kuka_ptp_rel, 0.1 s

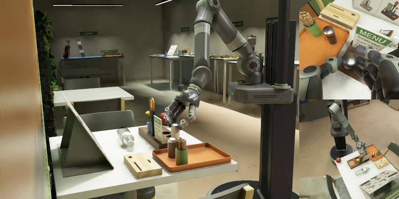R joints -4 32 40 135 30 -28 56, 469 382 838, 45 50 -74, 74 -67 1, 34, tips 0 -29 176, 30 23 178, 0 28 178, -30 24 178. Torso joints 679. Base. Camera 482 1779 1214, 7 -98 -18, -100 -7 -3

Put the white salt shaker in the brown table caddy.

PTP_REL {A1 -0.06, A2 0.99, A3 -0.16, A4 -0.02, A5 -0.19, A6 -0.99, A7 0.19}
GRIP(17.9)
SET_thumb({thumb_x 0.0, thumb_y 2.1, thumb_z 0.0})
SET_middle({middle_x 0.0, middle_y -1.1, middle_z 0.0})
SET_ring({ring_x 0.0, ring_y -1.1, ring_z 0.0})
